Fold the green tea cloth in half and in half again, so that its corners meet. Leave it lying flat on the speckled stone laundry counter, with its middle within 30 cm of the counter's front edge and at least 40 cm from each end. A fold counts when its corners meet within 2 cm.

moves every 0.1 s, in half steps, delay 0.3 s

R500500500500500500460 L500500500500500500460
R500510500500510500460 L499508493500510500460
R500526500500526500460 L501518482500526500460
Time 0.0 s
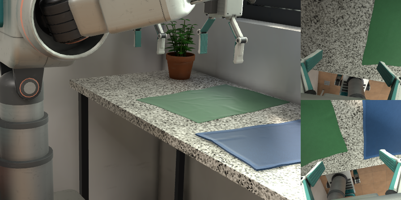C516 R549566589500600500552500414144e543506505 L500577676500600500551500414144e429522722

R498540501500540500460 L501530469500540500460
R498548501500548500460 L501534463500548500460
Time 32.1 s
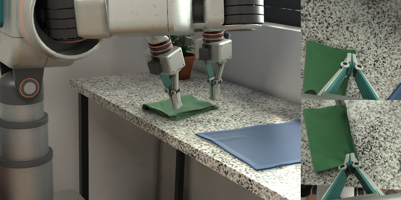C516 R521602600527593525568500427000e548525513 L553603630510599510570500428000e472540662

R506426488500500500540e493464475 L450400552500500500540
R508416481500500500540 L434400568500500500540
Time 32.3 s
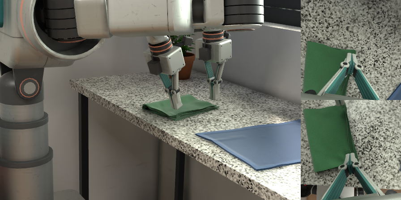C516 R521602600527593525568500427000e548525514 L553602630510599510570500428000e472540662

R512420473500500500533 L421412580500500500536
R518426465 L414428588
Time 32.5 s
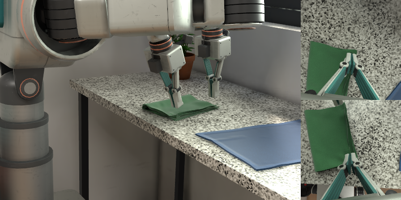C516 R521601600527593526568500427002e547523513 L552600630510599510569500428001e471538665

R517436461 L411448588500500503500
R516448462 L418464580
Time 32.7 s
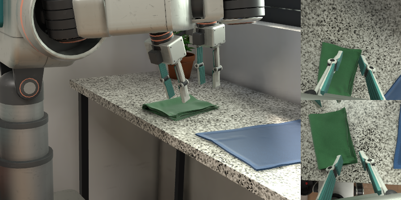C516 R522593598527593526568500427051e547520510 L547590636511599510569500428049e469534674

R512466473 L442482556
hold
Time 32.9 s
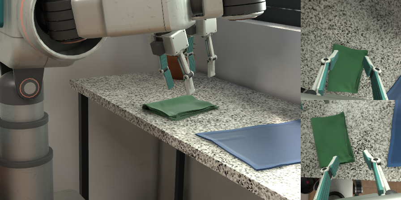C516 R523588597527593526568500427070e546517506 L542585641511599510569499428070e465531684

hold
hold
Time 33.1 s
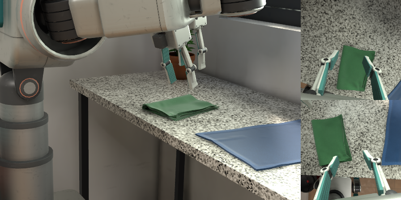C516 R524582593527593526568500427070e544515500 L534580650512599510569499428070e459528693

hold
R500500500
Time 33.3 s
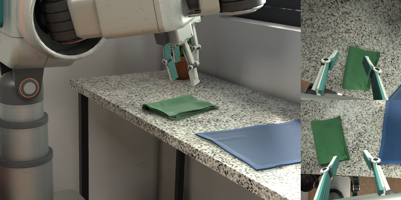C516 R525580591527593526568500427070e543514498 L530579653511599510569499428070e457527697

hold
hold
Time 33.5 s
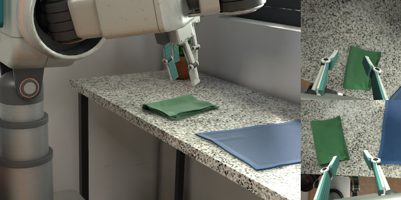C516 R525580591527593526568500427070e543514498 L530579654510599510569500428070e456527698

hold
hold
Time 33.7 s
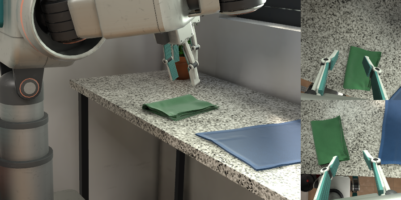C516 R525580591527593526568500427070e543514498 L530579654510599510569500428070e457527697

hold
hold
